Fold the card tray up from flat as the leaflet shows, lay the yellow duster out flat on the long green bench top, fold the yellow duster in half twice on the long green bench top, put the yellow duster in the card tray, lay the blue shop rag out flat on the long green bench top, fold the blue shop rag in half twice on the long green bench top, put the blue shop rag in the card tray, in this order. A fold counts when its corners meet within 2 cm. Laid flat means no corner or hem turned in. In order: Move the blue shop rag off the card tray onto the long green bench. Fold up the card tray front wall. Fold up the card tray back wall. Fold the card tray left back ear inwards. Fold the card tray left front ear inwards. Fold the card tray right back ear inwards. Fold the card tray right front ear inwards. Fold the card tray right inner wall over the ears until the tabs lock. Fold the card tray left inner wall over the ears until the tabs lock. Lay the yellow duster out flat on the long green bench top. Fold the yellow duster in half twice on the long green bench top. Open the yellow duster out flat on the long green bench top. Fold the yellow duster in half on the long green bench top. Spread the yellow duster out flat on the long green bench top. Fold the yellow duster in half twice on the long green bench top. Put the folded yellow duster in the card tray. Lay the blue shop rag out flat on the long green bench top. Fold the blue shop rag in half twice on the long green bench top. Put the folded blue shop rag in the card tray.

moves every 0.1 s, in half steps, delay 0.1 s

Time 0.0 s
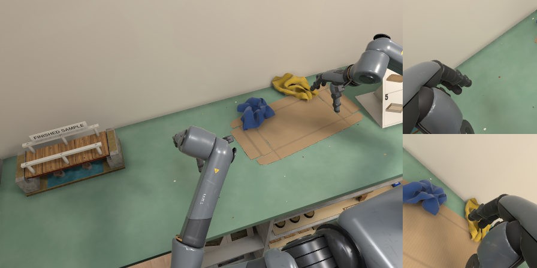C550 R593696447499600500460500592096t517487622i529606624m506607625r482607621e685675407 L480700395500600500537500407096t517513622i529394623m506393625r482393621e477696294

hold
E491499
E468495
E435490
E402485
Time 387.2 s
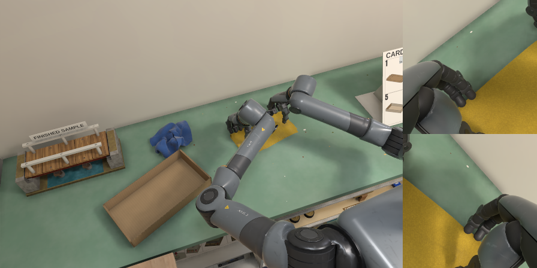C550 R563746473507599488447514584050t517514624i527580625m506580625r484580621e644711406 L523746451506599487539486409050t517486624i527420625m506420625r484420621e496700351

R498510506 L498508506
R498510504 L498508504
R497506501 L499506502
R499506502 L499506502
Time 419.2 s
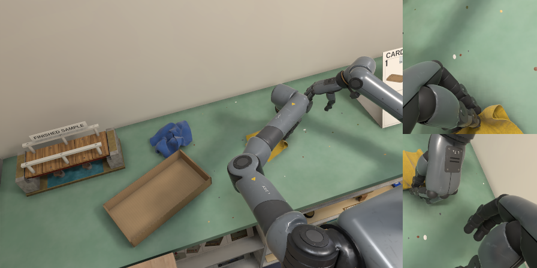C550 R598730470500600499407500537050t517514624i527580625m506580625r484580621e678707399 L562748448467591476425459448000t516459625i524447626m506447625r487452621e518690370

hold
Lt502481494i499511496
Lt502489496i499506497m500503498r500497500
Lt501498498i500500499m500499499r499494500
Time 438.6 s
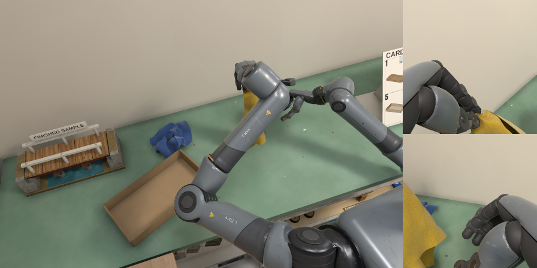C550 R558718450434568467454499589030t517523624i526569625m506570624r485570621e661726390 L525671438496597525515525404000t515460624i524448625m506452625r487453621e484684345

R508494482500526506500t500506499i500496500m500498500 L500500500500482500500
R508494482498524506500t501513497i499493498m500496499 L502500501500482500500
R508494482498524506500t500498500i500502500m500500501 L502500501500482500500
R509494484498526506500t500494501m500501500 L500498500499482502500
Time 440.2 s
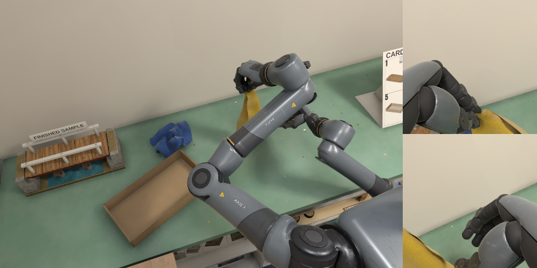C550 R556713438421555526530499595028t517525623i526569624m506569625r485570621e650740366 L525672438483597519562525426000t516460624i524448625m506452625r487453621e493679357

R484496487501520503500e481498509 L500500500500486500500e500474504
R488496488501516503500e489494517 L498500499500488500500e496472500
R492498492501512503500e493494517 L500500500500492500500e494474498
hold
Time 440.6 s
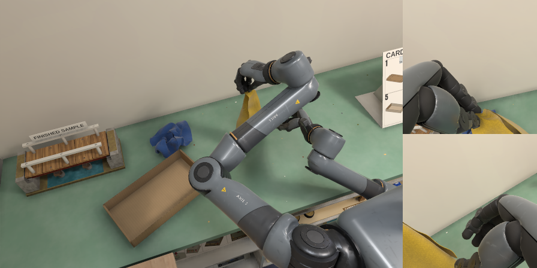C550 R553712435424553538545499590028t517525623i526569624m506569625r485570621e646739369 L525672438482597517570525433000t516460624i524448625m506452625r487453621e494674358

R498500499
hold
hold
hold
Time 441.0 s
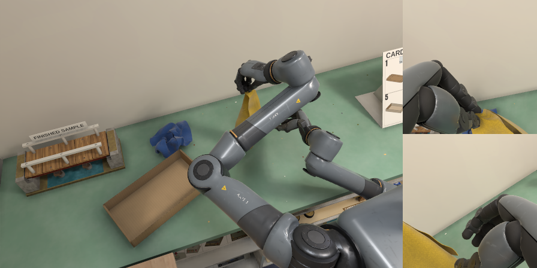C550 R553712435425552540547499588028t517525623i526569624m506569625r485570621e646739370 L526672438481597517570525434000t516460624i524448625m506452625r487453621e493672358

hold
hold
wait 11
R494504508
R487510516
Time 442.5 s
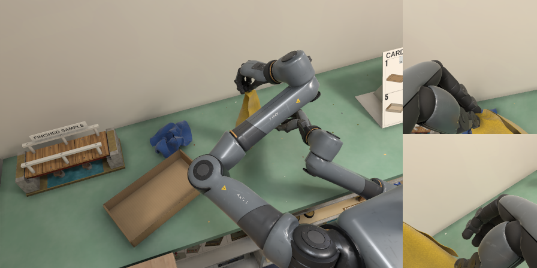C550 R553712435425552540547499588028t517525623i526569624m506569625r485570621e646739370 L526672438481597517570525434000t516460624i524448625m506452625r487453621e493672358

R484512517e495492517
R484512517e501490524
R485510515
R488510514
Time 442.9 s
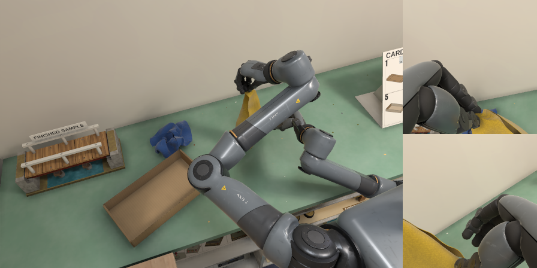C550 R549715439425553540547499588028t517525623i526569624m506569625r485570621e645737373 L526672438481597517570525434000t516460624i524448625m506452625r487453621e493672358

R492506510
hold
hold
hold
R497502503
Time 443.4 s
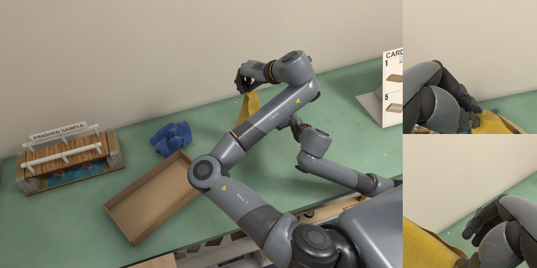C550 R548716441425552540547499588028t517525623i526569624m506569625r485570621e644737374 L526672438481597517570525434000t516460624i524448625m506452625r487453621e493672358

R491504507
R488506508
R488506508
R490506509e498492516
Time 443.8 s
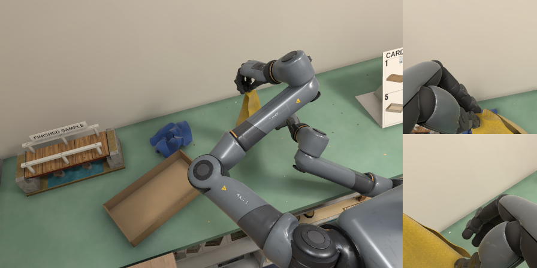C550 R546717442425552540547499588028t517525623i526569624m506569625r485570621e643737375 L526672438481597517570525434000t516460624i524448625m506452625r487453621e493672358

R491506507e502490522
R496504505
hold
R500500500
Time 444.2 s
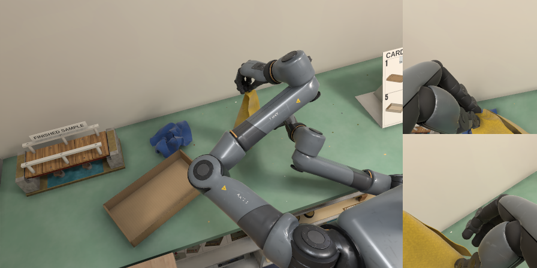C550 R544718444425552540547499588028t517525623i526569624m506569625r485570621e643735378 L526672438481597517570525434000t516460624i524448625m506452625r487453621e493672358

hold
hold
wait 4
R501500503
R503500508
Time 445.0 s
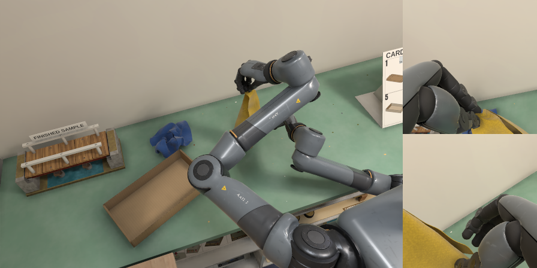C550 R544718444425552540547499588028t517525623i526569624m506569625r485570621e643735378 L526672438481597517570525434000t516460624i524448625m506452625r487453621e493672358

R504500510
R504500510
R502500510
R503500508
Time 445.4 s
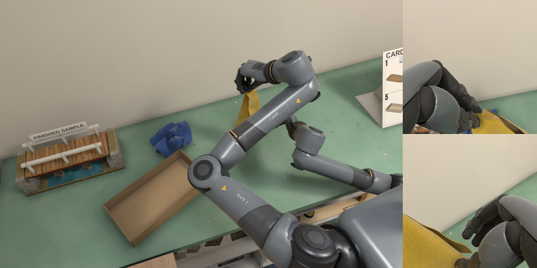C550 R545718445425552540547499588028t517525623i526569624m506569625r485570621e643735378 L526672438481597517570525434000t516460624i524448625m506452625r487453621e493672358

hold
hold
R500500500
hold
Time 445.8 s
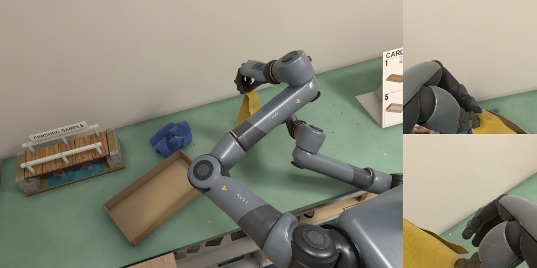C550 R545718447425552540547499588028t517525623i526569624m506569625r485570621e643735378 L526672438481597517570525434000t516460624i524448625m506452625r487453621e493672358

hold
hold
hold
hold
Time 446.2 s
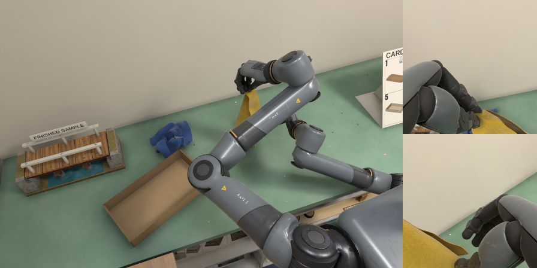C550 R545718447425552540547499588028t517525623i526569624m506569625r485570621e643735378 L526672438481597517570525434000t516460624i524448625m506452625r487453621e493672358

hold
hold
hold
hold
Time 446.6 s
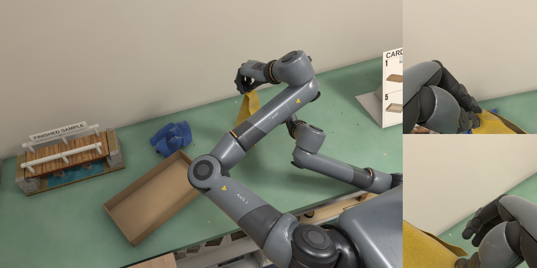C550 R545718447425552540547499588028t517525623i526569624m506569625r485570621e643735378 L526672438481597517570525434000t516460624i524448625m506452625r487453621e493672358

hold
R500500500497496501500
R499500497495492502500
R499500497494488504500
R498500499491486505500
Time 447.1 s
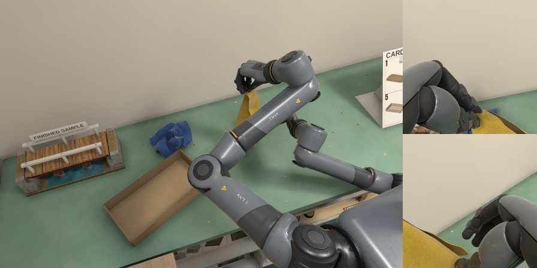C550 R545718446423552536543502590028t517525623i526569624m506569625r485570621e644735378 L526672438481597517570525434000t516460624i524448625m506452625r487453621e493672358

R498500499491484505500
R498502499491484505500e518494508
R498502499491484505500
R498500499491482505500
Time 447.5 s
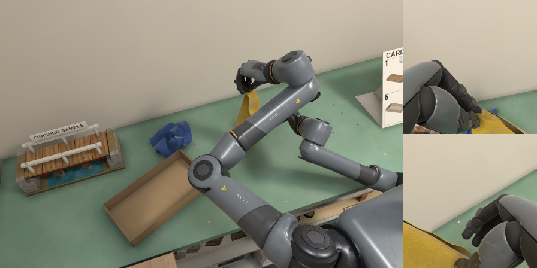C550 R544719446417551523532509594028t517525623i526569624m506569625r485570621e647735379 L526672438481597517570525434000t516460624i524448625m506452625r487453621e493672358

R498500499490482504500
R498500499491484505500
R499500497491484505500
R498502499491482505500
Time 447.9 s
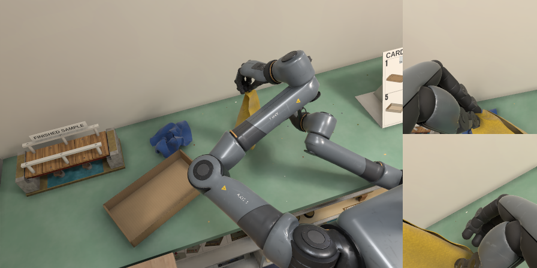C550 R543719445413549509519517597028t517525623i526569624m506569625r485570621e650734380 L526672438481597517570525434000t516460624i524448625m506452625r487453621e493672358

R498502499491482505500
R498500499491484505500
R498500499492486503500
R496502498492486503500
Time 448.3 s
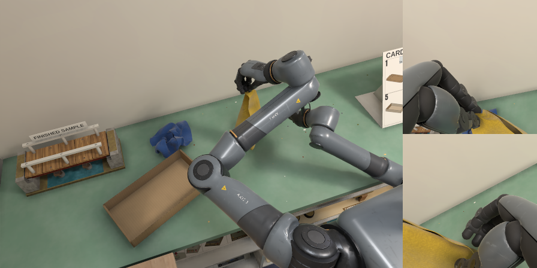C550 R543719444411546494506524597028t517525623i526569624m506569625r485570621e653732382 L526672438481597517570525434000t516460624i524448625m506452625r487453621e493672358

R498500499493490501500
R500500500495492502500
hold
hold
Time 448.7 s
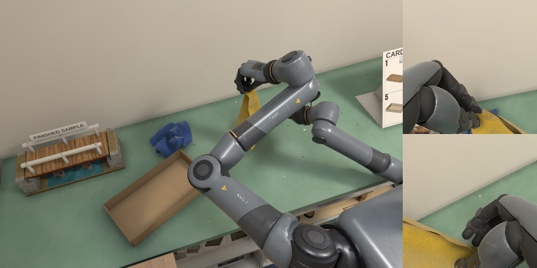C550 R542719444411544486498528596028t517525623i526569624m506569625r485570621e654731384 L526672438481597517570525434000t516460624i524448625m506452625r487453621e493672358

hold
hold
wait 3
R497494501
R497490503
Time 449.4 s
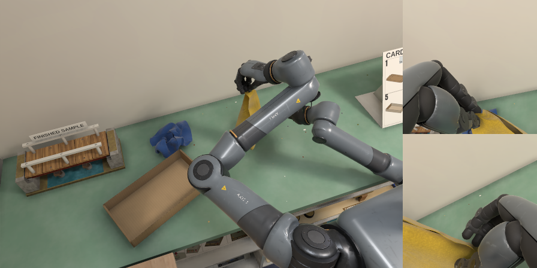C550 R542719444411544486498528596028t517525623i526569624m506569625r485570621e655731384 L526672438481597517570525434000t516460624i524448625m506452625r487453621e493672358

R496490505
R496490505
R497492503
hold
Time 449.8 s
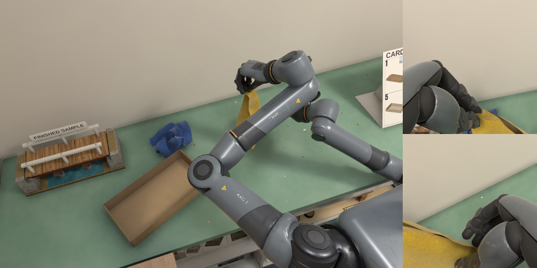C550 R541717445411544486498528596028t517525623i526569624m506569625r485570621e653730386 L526672438481597517570525434000t516460624i524448625m506452625r487453621e493672358

hold
Rt500502500i500498500m500497500r500497500
Rt500505500i500496500m500495500r500495500
Rm500495500
Ri500496500m500495500r500495500
Rt500503500i500496500m500495500r500495500
